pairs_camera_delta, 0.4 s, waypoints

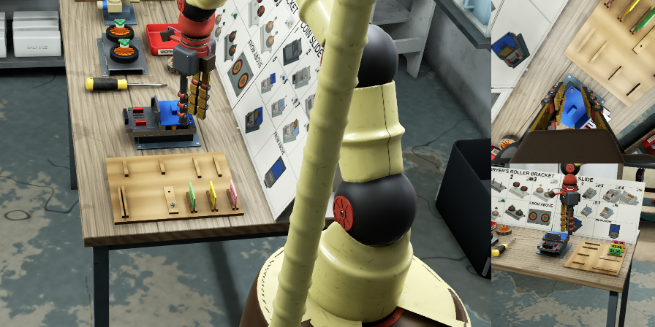R -125 -116 1856, -10 79 60, -59 44 -68, 36. Base. Camera 1113, 10 -80 -60

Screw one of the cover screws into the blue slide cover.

position x=+0 y=+3 z=+2 rotation rx=+1.6 ry=-14.9 rz=-11.3 grip=-20 | base forward=+0 left=-1 turn_left=+0.0
